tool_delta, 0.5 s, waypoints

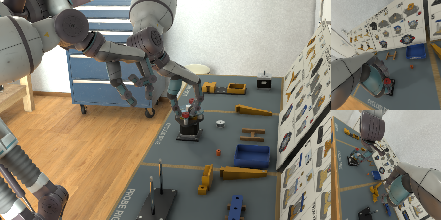R -82 433 1179, 29 95 -13, 85 -20 48, 11, tips 22 36 153, 23 81 155, 9 54 92. L 41 575 1426, 0 100 -2, -92 -1 -40, 27, tips 22 -34 153, 34 -81 155, 9 -82 154. Base. Camera 691, -1 37 93, 100 4 0

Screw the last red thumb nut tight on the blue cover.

R500501500500500500501t500499500i500500500m499500500 L500501504501499480489t500494499i500507499m500507499 B500500500
